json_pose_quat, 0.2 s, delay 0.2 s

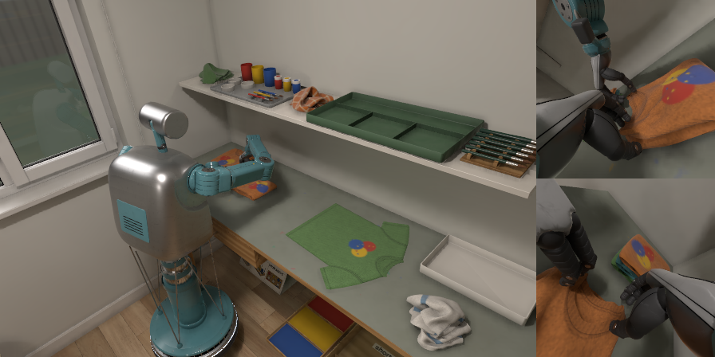R 597 -30 853, 3 -15 -99, 28 95 -14, 41, tips 15 19 124, 21 75 125, 4 75 125. L 466 -30 853, 24 5 -97, -95 -18 -25, 41, tips 15 -19 124, 21 -75 126, 4 -75 125. Base. Camera -763 -1158 1875, 69 50 -52, 54 -83 -9
{"right": {"position": [0.597, -0.030, 0.853], "rotation": [0.023, 0.142, 0.987, -0.072], "gripper": 0.041, "thumb": [0.015, 0.019, 0.124], "index": [0.021, 0.075, 0.125], "middle": [0.004, 0.075, 0.125]}, "left": {"position": [0.466, -0.030, 0.853], "rotation": [0.097, -0.765, 0.632, -0.078], "gripper": 0.041, "thumb": [0.015, -0.019, 0.124], "index": [0.021, -0.075, 0.126], "middle": [0.004, -0.075, 0.125]}, "base": [0.000, 0.000, 0.000]}

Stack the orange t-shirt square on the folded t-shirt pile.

{"right": {"position": [0.596, -0.029, 0.829], "rotation": [0.011, 0.140, 0.988, -0.070], "index": [0.021, 0.074, 0.125], "middle": [0.004, 0.074, 0.125]}, "left": {"position": [0.466, -0.030, 0.830], "rotation": [0.082, -0.766, 0.634, -0.066], "index": [0.021, -0.074, 0.126]}}
